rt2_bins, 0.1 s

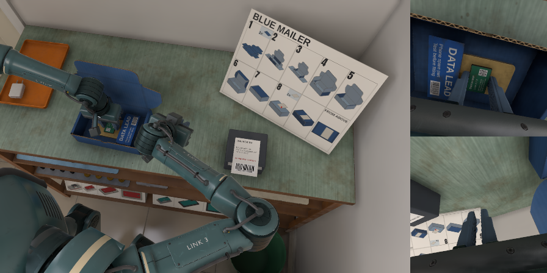R 492 -147 129, 64 -3 -77, 4 100 -1, 10. L 425 91 27, 0 0 -100, -24 97 0, 34. Base. Camera 146 -380 984, 36 17 -92, 44 -90 1

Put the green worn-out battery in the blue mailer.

0 128 128 128 128 128 128 232 128 128 127 128 128 128 182 128 128 128
